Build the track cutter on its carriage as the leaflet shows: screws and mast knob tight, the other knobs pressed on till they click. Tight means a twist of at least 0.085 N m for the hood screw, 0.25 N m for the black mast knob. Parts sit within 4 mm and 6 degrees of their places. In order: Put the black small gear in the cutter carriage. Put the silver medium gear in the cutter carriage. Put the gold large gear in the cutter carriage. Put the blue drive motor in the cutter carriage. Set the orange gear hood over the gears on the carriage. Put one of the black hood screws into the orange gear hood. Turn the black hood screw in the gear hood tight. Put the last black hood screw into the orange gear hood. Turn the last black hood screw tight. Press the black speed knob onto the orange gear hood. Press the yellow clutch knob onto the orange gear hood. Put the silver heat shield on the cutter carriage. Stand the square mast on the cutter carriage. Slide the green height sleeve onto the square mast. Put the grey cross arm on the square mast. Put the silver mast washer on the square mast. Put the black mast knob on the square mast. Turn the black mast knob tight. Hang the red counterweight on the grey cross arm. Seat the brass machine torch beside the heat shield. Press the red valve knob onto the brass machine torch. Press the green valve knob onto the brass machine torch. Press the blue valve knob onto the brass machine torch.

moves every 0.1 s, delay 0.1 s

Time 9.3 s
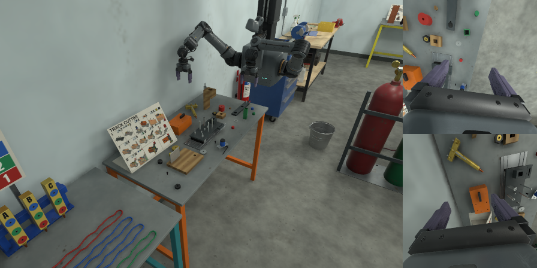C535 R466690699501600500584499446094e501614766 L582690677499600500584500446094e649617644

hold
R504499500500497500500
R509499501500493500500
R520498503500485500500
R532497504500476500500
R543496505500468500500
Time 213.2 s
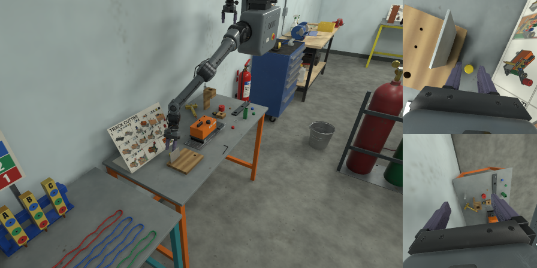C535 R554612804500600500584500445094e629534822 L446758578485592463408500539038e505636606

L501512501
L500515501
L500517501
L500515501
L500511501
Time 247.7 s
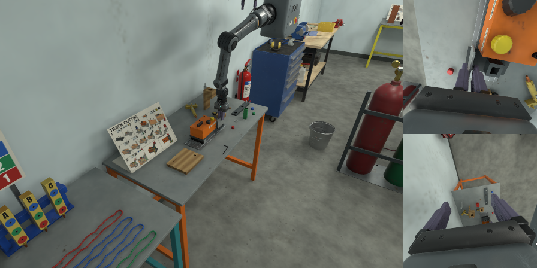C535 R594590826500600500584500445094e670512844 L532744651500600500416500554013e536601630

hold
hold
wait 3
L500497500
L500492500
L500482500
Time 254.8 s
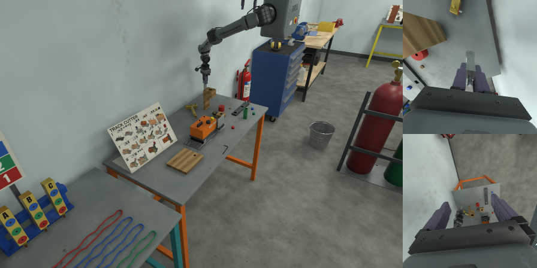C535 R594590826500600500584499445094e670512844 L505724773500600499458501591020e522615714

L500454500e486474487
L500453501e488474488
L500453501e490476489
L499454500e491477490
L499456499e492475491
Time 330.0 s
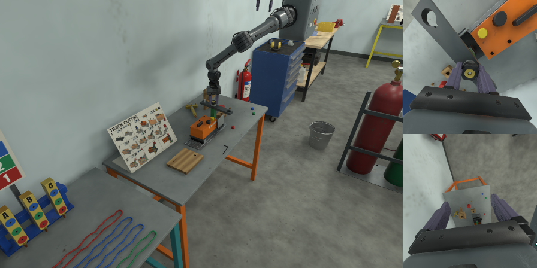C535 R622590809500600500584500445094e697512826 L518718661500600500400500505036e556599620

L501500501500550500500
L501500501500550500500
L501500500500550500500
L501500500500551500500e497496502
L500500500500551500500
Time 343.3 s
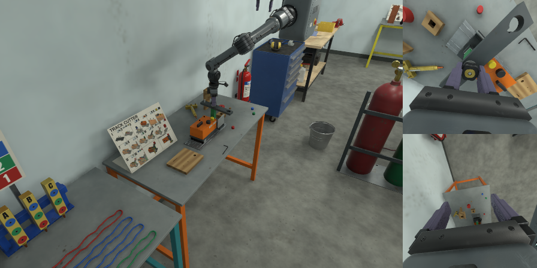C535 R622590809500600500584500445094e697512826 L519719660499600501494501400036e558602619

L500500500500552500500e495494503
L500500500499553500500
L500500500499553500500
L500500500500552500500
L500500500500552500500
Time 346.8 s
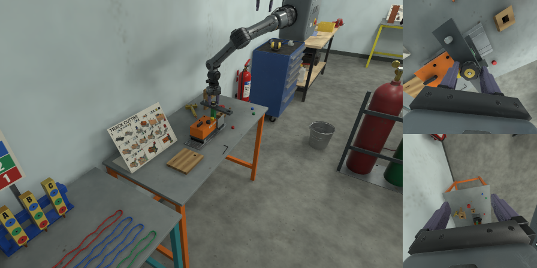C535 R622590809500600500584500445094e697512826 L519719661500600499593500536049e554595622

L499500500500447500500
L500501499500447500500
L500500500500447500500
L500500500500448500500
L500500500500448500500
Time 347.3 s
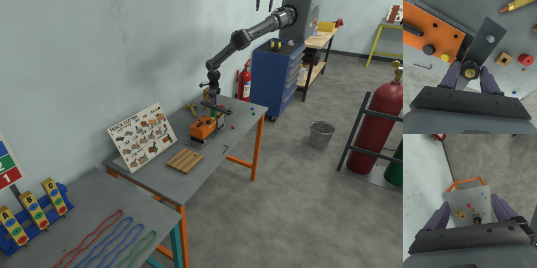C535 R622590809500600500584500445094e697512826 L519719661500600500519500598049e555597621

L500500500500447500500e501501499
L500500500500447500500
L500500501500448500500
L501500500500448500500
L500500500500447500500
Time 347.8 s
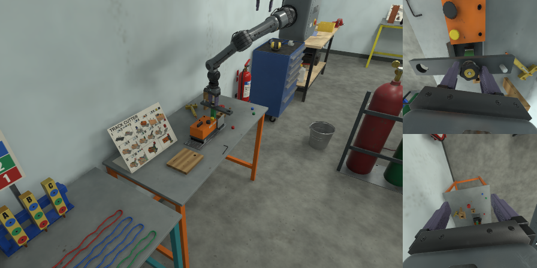C535 R622590809500600500584500445094e697512826 L519719661501600500428500569049e556598621

L500500500500447500500
L500500500500447500500e501500499
L500500500500447500500
L500500500500447500500
L501501501501448500500
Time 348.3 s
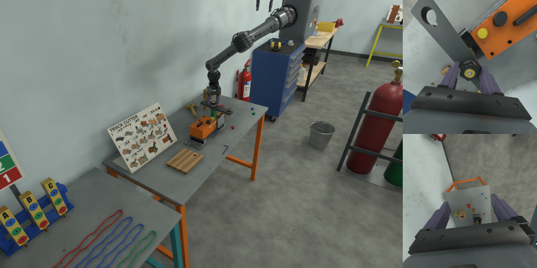C535 R622590809500600500584500445094e697512826 L518719660500600500403500476049e557599620

L500500501501448500500
L499500500500447500500
L500500500500447500500
L501500500500449500500e500501500
L500500499500458500500
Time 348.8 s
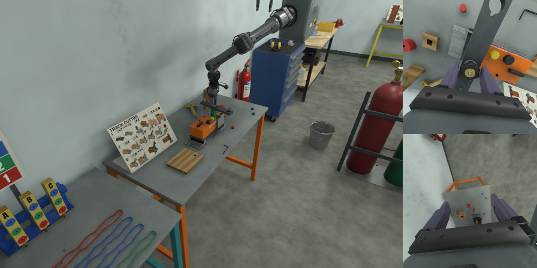C535 R622590809500600500584500445094e697512826 L519719660499600500478500402049e558602619

L499500500501470500484
L500500500500484500500
hold
hold
hold
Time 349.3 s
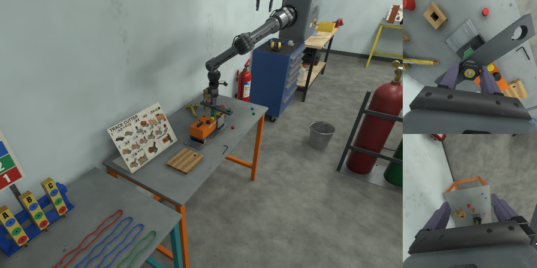C535 R622590809500600500584500445094e697512826 L519719660499600500516500401046e558602619

hold
hold
L500500500500500500496
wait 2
L500500500500511500500
L500500500500524500500
L500500500500537500500
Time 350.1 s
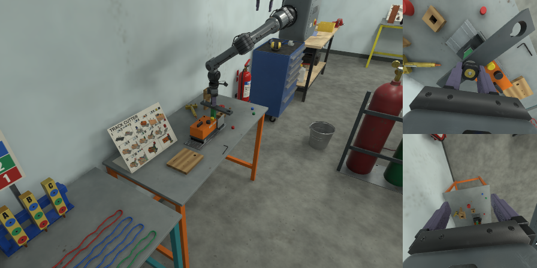C535 R622590809500600500584500445094e697512826 L519719660499600500504500400036e558602619

L500499500500547500500
L499499500500552500500
L499499500500553500500
L500499500500553500500e496495503
L500499500499552500500
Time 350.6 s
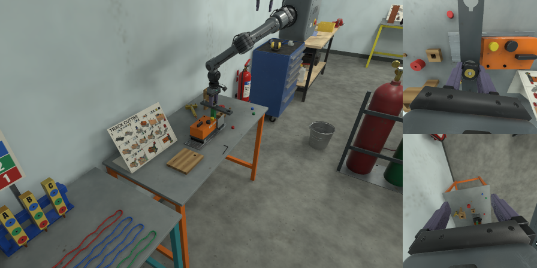C535 R622590809500600500584499445094e697512826 L519719660499600501423500436036e558601619

L500499500499552500500
L500499500500552500500
L500499500500553500500
L500499500500553500500
L500499500499553500500
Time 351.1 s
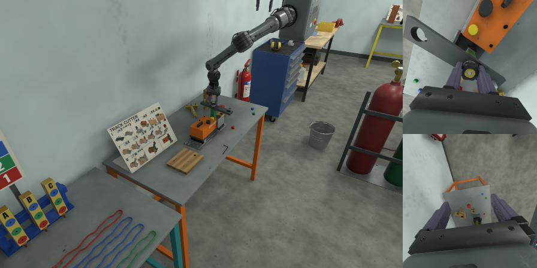C535 R622590809500600500584500445094e697512826 L518719661500600501405500530036e556599620

L500499500499552500500
L499499500500552500500e496495503
L499499500500553500500
L500499500500553501500
L500499500500552501500
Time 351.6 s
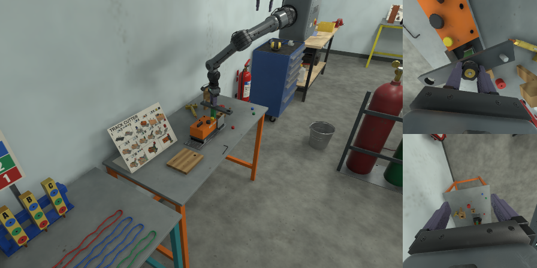C535 R622590809500600500584499445094e697512826 L519719661500600500483500599036e555597621

L499499500500552500500
L499499500500553500500
L500499500500553501500e497494502
L499499500500552501500
L499499500500552500500
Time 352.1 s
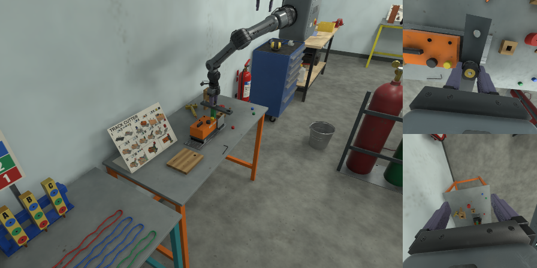C535 R622590809500600500584500445094e697512826 L519719661500600500574500567036e554595622

L499499500500552501500
L499499500500553501500
L499499500499551500500
L499499500499541500500
L500499500500530501514
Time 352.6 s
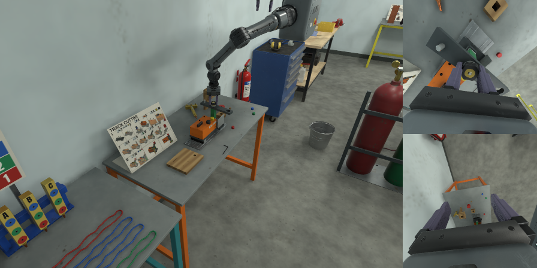C535 R622590809501600500584499445094e697512826 L519719661500600500599500488036e553594623

L500499500500516501513
L499499500500505500500
hold
hold
L501500500
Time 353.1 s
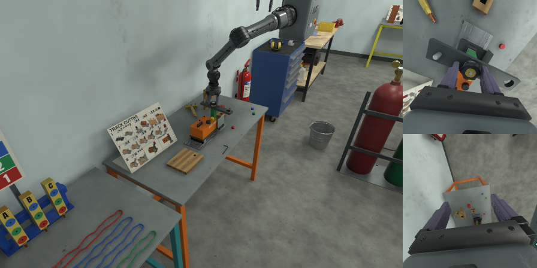C535 R622590809500600500584500445094e697512826 L519719661499600500595501467049e553594623

L501500500500498500500
L500500500500489500500
L500500500500477500500
L500500499500463500500e500501500
L500500499500453500500
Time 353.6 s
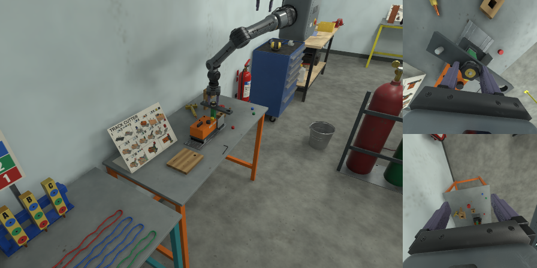C535 R622590809500600500584500445094e697512826 L519719661499600500600501492049e553594623

L500500500500448500500
L501500500500447500500
L500500500500447500500
L500500500500448500500
L500500499500447500500
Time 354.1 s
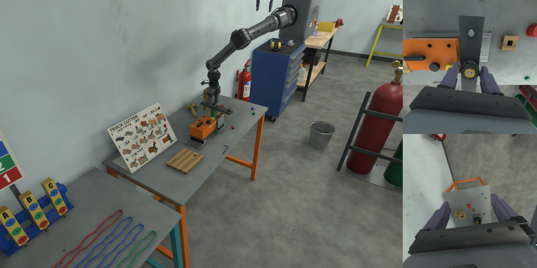C535 R622590809500600500584500445094e697512826 L519719661500600499561501579049e554596622

L500500500501447500500e501502499
L500500500501447500500
L500500501500448500500
L500500500500448500500
L500500500500447500500
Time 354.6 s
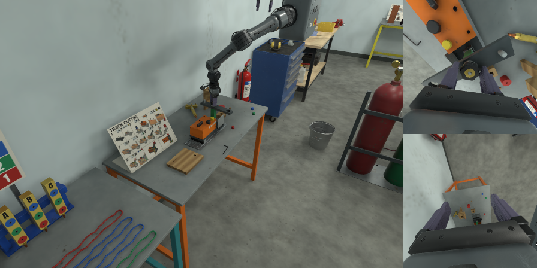C535 R622590809500600500584500445094e697512826 L519719661500600500467500594049e555597621

L501500499500447500500
L500501501500448500500e500501500
L500501501500448500500
L499500501501447500500
L500500499501447500500
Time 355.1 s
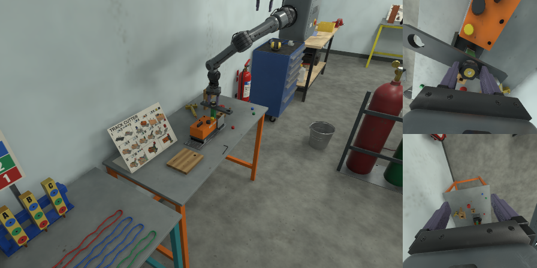C535 R622590809500600500584499445094e697512826 L518719661500600501401499512049e556599620

L500500499500447499500
L500500500500447499500
L500500501500448500500
L500500500500448500500e501500499
L500500500500447500500
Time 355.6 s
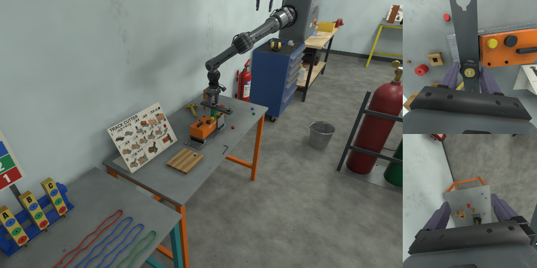C535 R622590809500600500584500445094e697512826 L518719660500600500429500430049e557601619

L500499500500447500500
L501500499500449500500
L500500500501458500500
L500500500501470500484
L500500500500484500500
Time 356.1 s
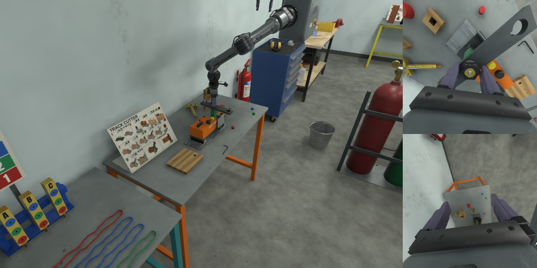C535 R622590809500600500584500445094e697512826 L519719660499600501510501401049e558602619

hold
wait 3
L500501500500500500496
hold
hold
L500501500500511500500
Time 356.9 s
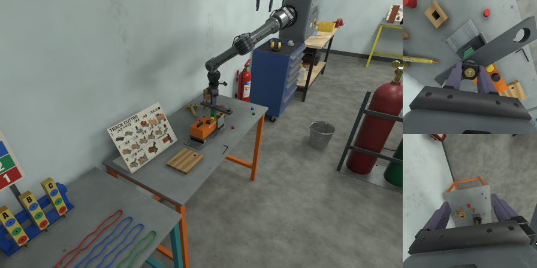C535 R622590809500600500584500445094e697512826 L519719660499600500519501402036e559602619

L500501500500524500500
L500501500500537500500
L500501500500547500500e497495502
L500501500500551500500
L500501500500551500500
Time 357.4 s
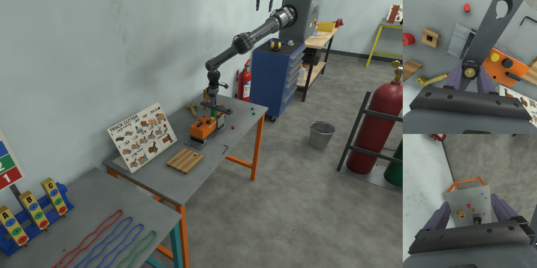C535 R622590809500600500584500445094e697512826 L519719660500600501459501409036e558601619

L500501500500552500500
L500501500500552501500
L500500500500552501500
L500500500499551500500
L500500500499551500500e496495503
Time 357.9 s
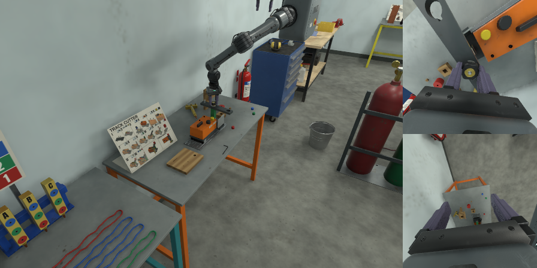C535 R622590809500600500584499445094e697512826 L518719661500600501400501493036e557600620

L500500499500551501500
L499500500500551501500
L499500500500552501500
L499500500500552501500
L499500500500551501500
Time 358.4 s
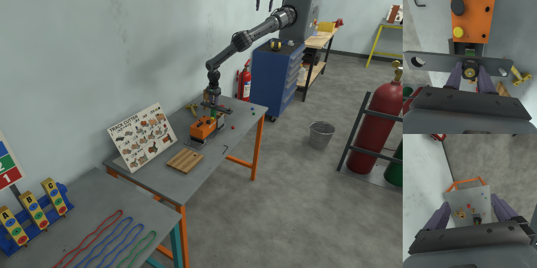C535 R622590809500600500584500445094e697512826 L519719661501600500431500573036e556598621

L499500500500551501500
L499500500500551500500e497496503
L499500500500551500500
L499500500500552501500
L499500500500552501500
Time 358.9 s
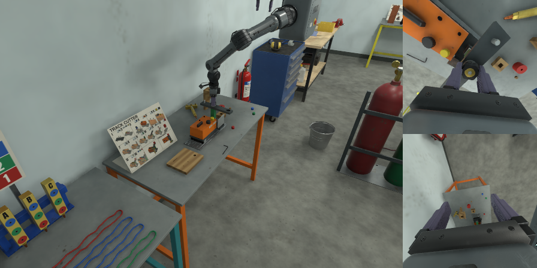C535 R622590809500600500584500445094e697512826 L519719661500600500531500595036e555596621

L499500500500551500500
L499500500500551500500e496494503
L499500500500550500500
L499500500500541500500
L500500500500529501515
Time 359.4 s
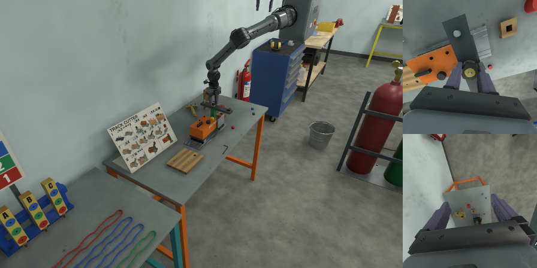C535 R622590809501600500584499445094e697513826 L519719661500600500592500539036e553595623

L500500501500516501513
hold
L500500500
L500500499500498500500
L500500499500489500500
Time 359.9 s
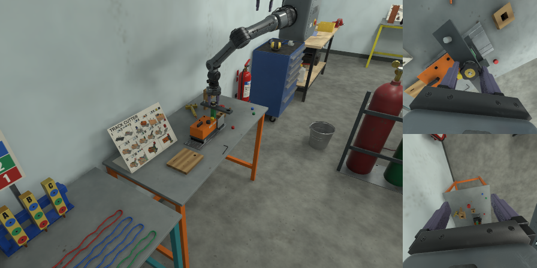C535 R622590809500600500584500445094e697513826 L519719661499600500598501520049e553594623

L500500500500478500500
L501500500500465499500
L500500500500455500500
L500500500500451500500
L500500500500450500500
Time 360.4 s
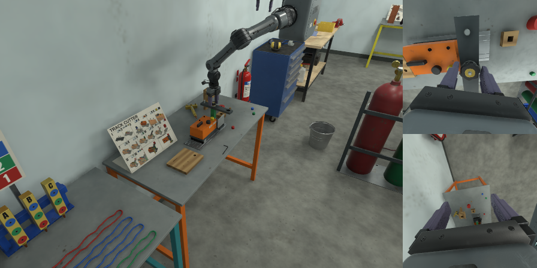C535 R622590809500600500584500445094e697513826 L519719661500600500569501572049e554596622

L499500499500450500500
L500500499500450500500e501500499
L500500500500450500500
L500500502500451500500
L501501500500451500500
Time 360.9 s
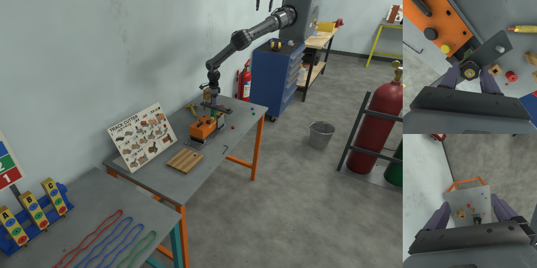C535 R622590809500600500584500445094e697512826 L519719661500600500481500598049e555597621

L500500500500450500500
L500500499500450500500
L500500500501450500500
L500500500501450500500
L500500500500450500500e500500500
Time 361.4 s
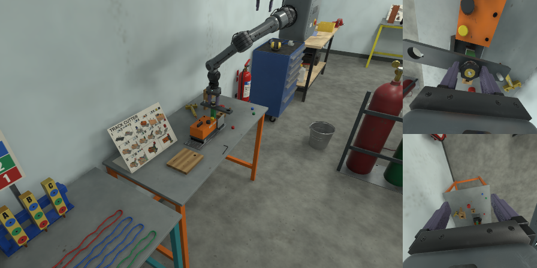C535 R622590809500600500584500445094e697512826 L518719661500600501409500542049e556599620

L501501500500450500500
L500500501500451500500
L501500500500451499500
L500500501500450500500
L500500500500450500500
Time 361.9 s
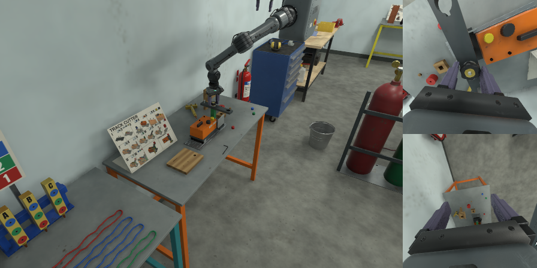C535 R622590809500600500584500445094e697512826 L518719660500600500418500443049e557601619

L500500500501452500500
L500500500501461500500
L500500500500472500460
L500500500500485500460
L500500500500495500460
